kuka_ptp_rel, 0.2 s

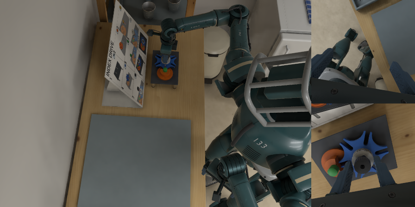R joints 100 122 -103 116 -96 88 -156, 205 -551 107, 0 0 -100, -49 -87 0, 41. L joints 115 41 -82 131 -60 95 -57, 273 117 289, 0 0 -100, 50 -87 0, 110. Torso joints 430. Base. Camera 606 316 1460, -18 -42 -89, -94 34 3

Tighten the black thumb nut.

R: PTP_REL {A1 -0.04, A2 0.04, A3 0.12, A4 0.05, A5 0.04, A6 0.06, A7 -0.42}
